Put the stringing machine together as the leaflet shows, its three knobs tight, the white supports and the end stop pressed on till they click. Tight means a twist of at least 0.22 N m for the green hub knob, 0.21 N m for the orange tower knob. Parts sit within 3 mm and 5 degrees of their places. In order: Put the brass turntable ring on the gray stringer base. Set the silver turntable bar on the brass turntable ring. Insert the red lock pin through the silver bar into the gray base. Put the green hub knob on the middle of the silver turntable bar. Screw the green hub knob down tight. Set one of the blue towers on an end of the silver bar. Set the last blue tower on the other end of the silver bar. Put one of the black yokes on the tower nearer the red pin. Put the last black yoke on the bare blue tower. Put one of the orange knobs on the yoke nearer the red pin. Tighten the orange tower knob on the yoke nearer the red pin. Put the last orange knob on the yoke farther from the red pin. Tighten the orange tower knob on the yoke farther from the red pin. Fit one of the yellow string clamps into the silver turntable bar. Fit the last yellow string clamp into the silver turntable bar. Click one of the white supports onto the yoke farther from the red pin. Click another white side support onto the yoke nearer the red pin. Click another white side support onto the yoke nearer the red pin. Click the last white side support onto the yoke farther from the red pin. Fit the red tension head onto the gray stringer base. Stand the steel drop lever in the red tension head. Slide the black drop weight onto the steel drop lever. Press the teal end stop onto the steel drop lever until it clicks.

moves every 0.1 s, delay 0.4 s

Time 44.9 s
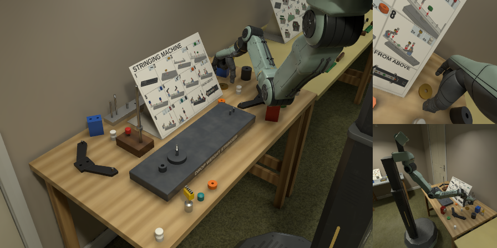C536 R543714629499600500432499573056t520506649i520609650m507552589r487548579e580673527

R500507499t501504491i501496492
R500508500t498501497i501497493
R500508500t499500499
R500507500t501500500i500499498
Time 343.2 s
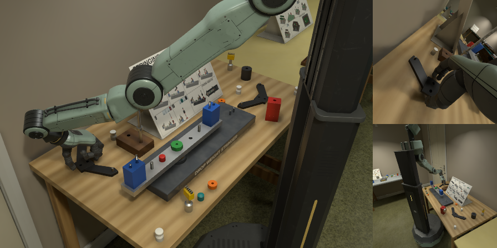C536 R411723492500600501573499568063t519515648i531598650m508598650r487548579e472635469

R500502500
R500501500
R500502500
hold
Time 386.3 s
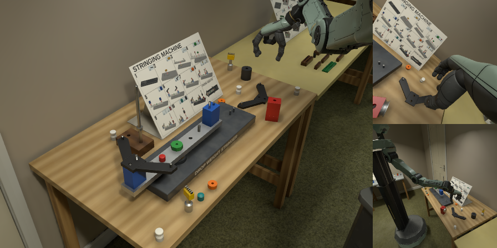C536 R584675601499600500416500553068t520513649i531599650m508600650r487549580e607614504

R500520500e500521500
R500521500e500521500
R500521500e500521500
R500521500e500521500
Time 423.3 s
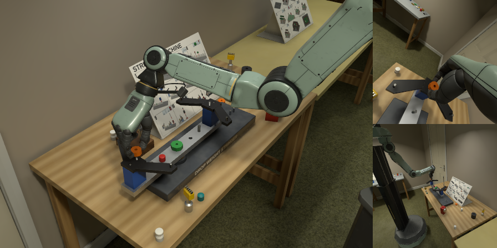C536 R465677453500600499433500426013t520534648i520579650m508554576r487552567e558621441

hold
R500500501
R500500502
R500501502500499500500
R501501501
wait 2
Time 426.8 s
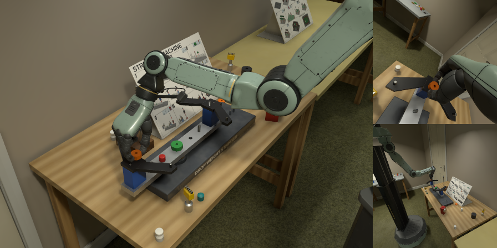C536 R465681454500600499433500426013t520534648i521578650m508554576r487552567e557620441

R499501501500526500500t502517495i503482495r500500501
R500502501501527500500t503521494i503479493
R500502501501527500500t503522493i503479493
R500501501501527500500
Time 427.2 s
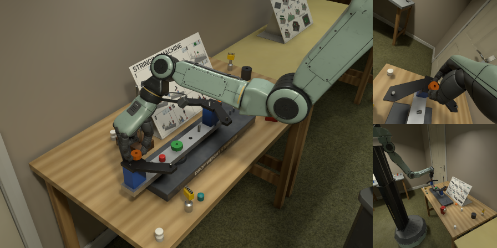C536 R464681454500600499413500451013t519534648i521578650m508554576r487552567e566625435

R500501501501526500500
R500502501501526500500
R500502501500527500500
R500502501500527500500
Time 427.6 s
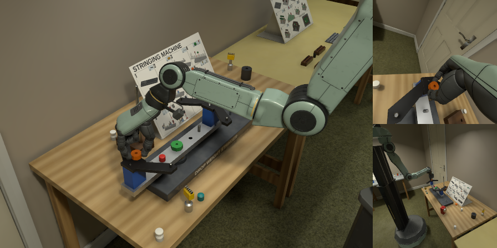C536 R464681454500600499401500489012t519534648i522578650m508554576r487552568e573628429

R500502501501526500500
R500501500501526500500
R500502501501527499500
R500502501500527499500
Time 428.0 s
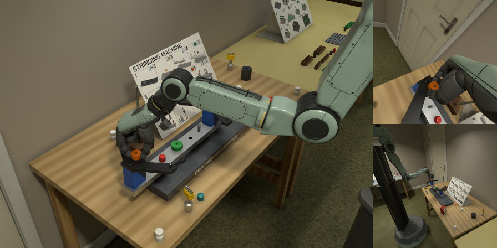C536 R464681454500600499404500530012t520534648i522578650m508554576r487552568e576630425

R501502501500526499500
R500502501500526499500
R500501501500527499500
R501501501501524499500
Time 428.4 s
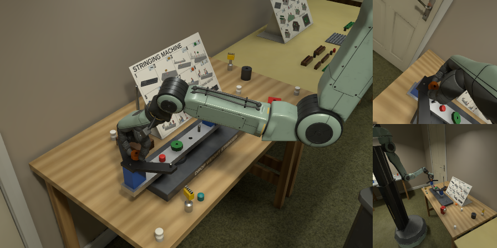C536 R463681454499600499421500561012t520534648i522577650m508554576r487552568e575629423

R501502501501519499500
R501502501500513499500
hold
hold
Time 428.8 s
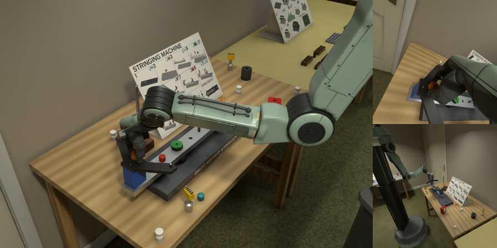C536 R463681454499600499451500587012t520534648i522577650m508554576r487552568e568627422

hold
Rt500503499i500497499m500500501r500500501
Rt500496500i500504500m500500503r500499502
Rt498496500i502504500m500500503r500499503
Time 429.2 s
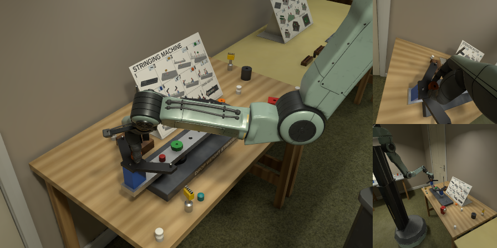C536 R463681455499600500470499595012t520534648i522577650m508554576r487552568e563626421

Rt492499500i508502500m500500503r500499503
Rt485504500i514496500m500500503
Rt483509500i515492500r500500502
Rt489510500i510491500m500500502
Rt498509499i502492499r500500502
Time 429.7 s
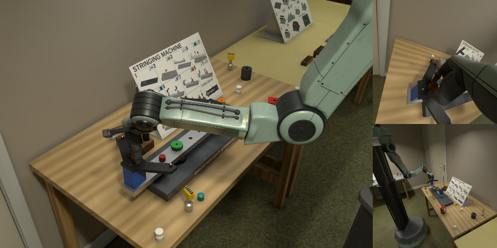C536 R464682455500600500469499595017t520531648i523580650m508554578r487551570e563626421

Rt506509499i496491498
Rt509509499i494491498m500500501
Rt509506500i495495499
Rt509505500r500500501
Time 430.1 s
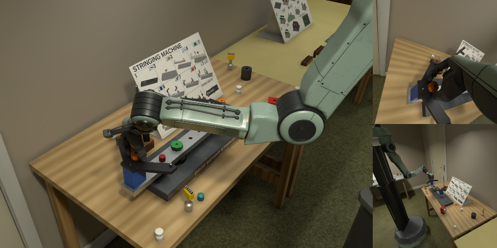C536 R464682455500600500469500595007t501537648i540574650m508554581r487551572e563626421

Rt510505500i495496498m500500501
Rt511505499i493496498
Rt512505498i492497497
Rt514506498i492496497
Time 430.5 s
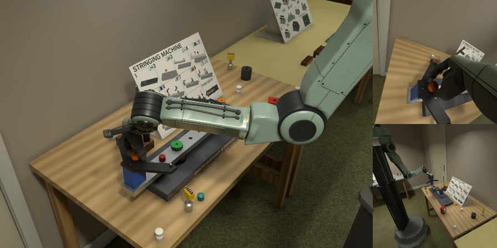C536 R464682455500600500469500595001t503541648i537569650m508554583r487551574e563626421

Rt514507498i493494498
Rt512508498i493493498
Rt510510498
Rt505500499i497501499
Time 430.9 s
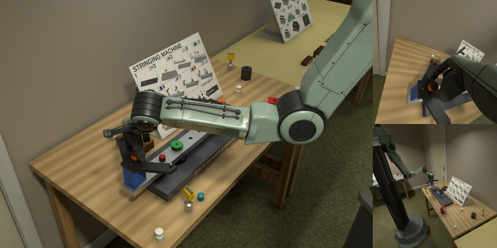C536 R464682455500600500469500595008t508536648i531574650m508554583r487551575e563626421

Rt503497499i499504499
Rt501497499i500504500
Rt495498500i505502500
Rt487502500i513498500
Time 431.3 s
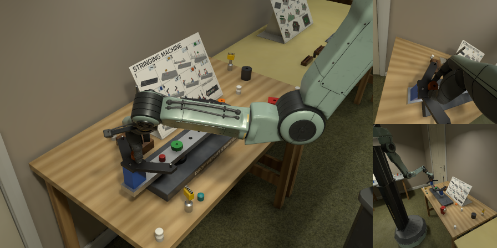C536 R464682455500600500469500595013t519533649i521578650m508554583r487551575e563626421

Rt482507500i517493500
Rt484510500i514491500
Rt494510500i506491500
Rt502510500i498491499
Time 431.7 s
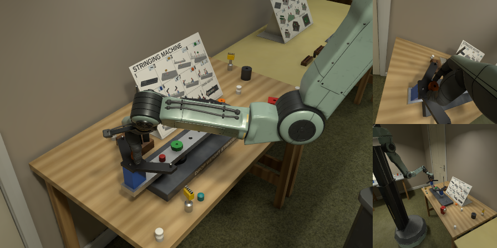C536 R463682455500600500469500595018t518530648i524581650m508554583r487551575e563626421

Rt508510499i494490498
Rt510507500
Ri495495498
Rt510505499i495496498
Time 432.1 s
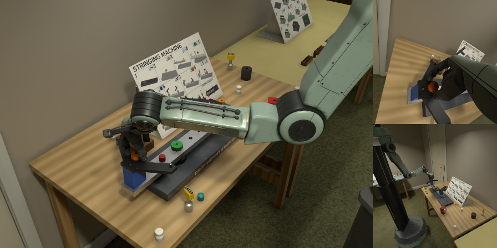C536 R464682455500600500469500595005t500539648i541572650m508554583r487551575e563626421

Rt511505499i494496498
Rt513505498i493496497
Rt514506498i492496497
Rt513507498i491495498
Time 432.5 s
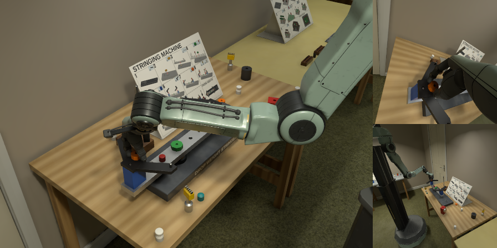C536 R464682455500600500469500595002t503540649i537569650m508554583r487551575e563626421

Rt512509498i492493498
Rt510510498
Rt506501499i497500499
Rt503498499i498502500
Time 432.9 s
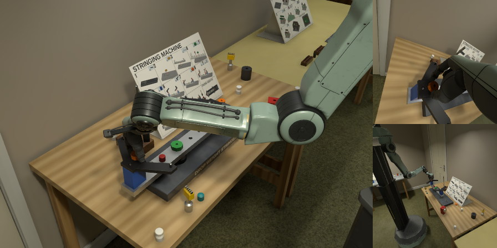C536 R464682455500600500469500595010t510535648i530575650m508554583r487551575e563626421

Rt502497499i499504500
Rt498498500i503503500
Rt490500500i510500500
Rt484505500i516495500
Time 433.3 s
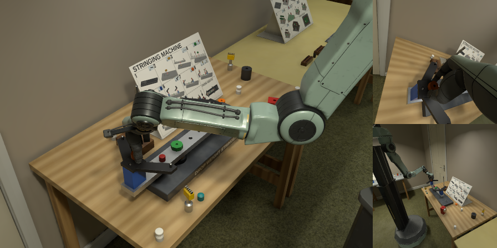C536 R464682455500600500469500595014t520533649i521578650m508554583r487551575e563626421

Rt483510500i516491500
Rt490510500i509491500
Rt499510500i501492499
Rt506509499i495491498
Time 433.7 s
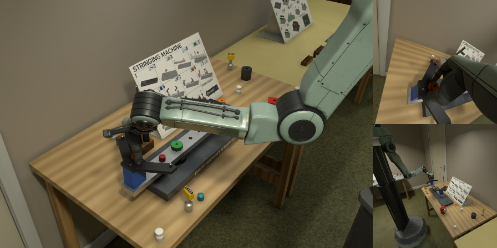C536 R463682455500600500469500595018t517530648i525581650m508554583r487551575e563626421

R500500500t508510499i494491498
Rt508506499i495494498
Rt509505500i495495498
Rt510505499i494496497
